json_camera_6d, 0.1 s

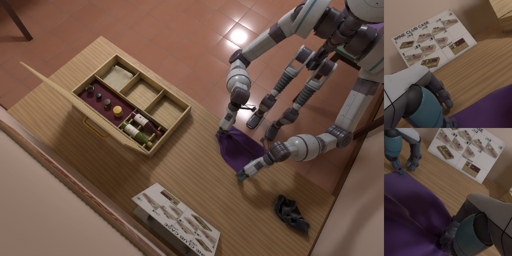R 196 18 1483, -4 42 91, -60 72 -36, 0, tips 20 49 153, 30 57 153, 6 63 154. L 277 256 1392, -33 45 83, 71 -46 53, 19, tips 22 -38 153, 30 -78 154, 6 -78 154. Base. Camera 2197, 8 -40 -91
{"right": {"position": [0.196, 0.018, 1.483], "rotation": [0.802, 0.553, -0.226, -0.596, 0.718, -0.360], "gripper": 0.000, "thumb": [0.020, 0.049, 0.153], "index": [0.030, 0.057, 0.153], "middle": [0.006, 0.063, 0.154]}, "left": {"position": [0.277, 0.256, 1.392], "rotation": [-0.624, -0.763, 0.166, 0.709, -0.465, 0.530], "gripper": 0.019, "thumb": [0.022, -0.038, 0.153], "index": [0.030, -0.078, 0.154], "middle": [0.006, -0.078, 0.154]}, "base": [0.000, 0.000, 0.000]}

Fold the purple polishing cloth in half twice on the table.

{"right": {"position": [0.195, 0.018, 1.483], "rotation": [0.802, 0.553, -0.226, -0.596, 0.718, -0.359], "gripper": 0.000, "thumb": [0.023, 0.060, 0.149], "index": [0.030, 0.052, 0.151], "middle": [0.006, 0.060, 0.152]}, "left": {"position": [0.277, 0.258, 1.395], "rotation": [-0.624, -0.763, 0.171, 0.711, -0.463, 0.529], "gripper": 0.024, "thumb": [0.018, -0.033, 0.154], "index": [0.030, -0.078, 0.155], "middle": [0.006, -0.078, 0.154]}, "base": [0.000, 0.000, 0.000]}
